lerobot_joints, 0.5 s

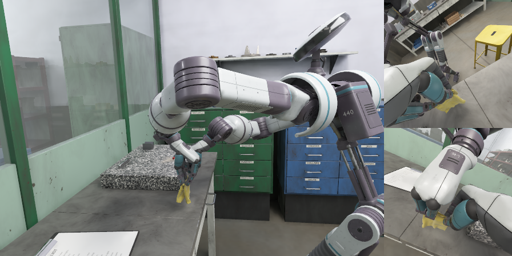R joints 90 -12 -88 104 32 -75 72, 400 479 967, -7 22 -97, 71 70 11, 0, tips 22 49 153, 26 69 155, 9 56 78. L joints 50 105 -45 121 118 -83 -120, 352 525 975, 7 12 -99, 71 69 13, 0, tips 22 -47 153, 25 -67 154, 9 -56 79. Torso joints 473. Camera -533 1104 1401, 80 -56 -19, -58 -81 -4
{"right_j1.pos": 89.5, "right_j2.pos": -11.7, "right_j3.pos": -88.0, "right_j4.pos": 103.5, "right_j5.pos": 31.9, "right_j6.pos": -75.4, "right_j7.pos": 72.4, "right_grip.pos": 0, "right_thumb_x.pos": 22.1, "right_thumb_y.pos": 48.5, "right_thumb_z.pos": 153.4, "right_index_x.pos": 25.7, "right_index_y.pos": 68.8, "right_index_z.pos": 155.3, "right_middle_x.pos": 9.0, "right_middle_y.pos": 56.1, "right_middle_z.pos": 78.3, "left_j1.pos": 49.5, "left_j2.pos": 105.0, "left_j3.pos": -44.9, "left_j4.pos": 121.0, "left_j5.pos": 118.5, "left_j6.pos": -83.2, "left_j7.pos": -120.0, "left_grip.pos": 0, "left_thumb_x.pos": 21.8, "left_thumb_y.pos": -47.1, "left_thumb_z.pos": 152.6, "left_index_x.pos": 25.2, "left_index_y.pos": -67.2, "left_index_z.pos": 154.4, "left_middle_x.pos": 9.0, "left_middle_y.pos": -56.1, "left_middle_z.pos": 78.5, "t1.pos": 472.6}

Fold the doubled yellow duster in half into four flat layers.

{"right_j1.pos": 89.3, "right_j2.pos": -14.5, "right_j3.pos": -88.6, "right_j4.pos": 91.5, "right_j5.pos": 24.7, "right_j6.pos": -63.0, "right_j7.pos": 69.7, "right_grip.pos": 0, "right_thumb_x.pos": 23.0, "right_thumb_y.pos": 62.2, "right_thumb_z.pos": 148.8, "right_index_x.pos": 27.3, "right_index_y.pos": 55.6, "right_index_z.pos": 150.6, "right_middle_x.pos": 9.0, "right_middle_y.pos": 56.1, "right_middle_z.pos": 78.2, "left_j1.pos": 49.3, "left_j2.pos": 98.9, "left_j3.pos": -39.8, "left_j4.pos": 112.0, "left_j5.pos": 109.5, "left_j6.pos": -86.3, "left_j7.pos": -121.1, "left_grip.pos": 0, "left_thumb_x.pos": 22.9, "left_thumb_y.pos": -57.3, "left_thumb_z.pos": 149.5, "left_index_x.pos": 26.6, "left_index_y.pos": -58.0, "left_index_z.pos": 151.3, "left_middle_x.pos": 9.0, "left_middle_y.pos": -55.3, "left_middle_z.pos": 79.4, "t1.pos": 472.6}
